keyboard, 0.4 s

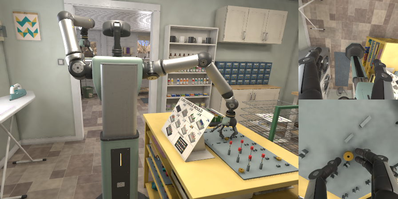R 557 559 1126, 0 100 0, -90 0 45, 34, tips 0 -27 145, 23 25 146, 0 25 146, -23 102 129. L -539 69 1548, 0 100 0, 97 0 23, 126, tips 0 76 145, 23 -74 147, 0 -74 147, -23 -74 147. Base. Camera 1432, 1 26 96, 100 -3 0

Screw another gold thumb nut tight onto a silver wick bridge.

R> f5 s1 x1
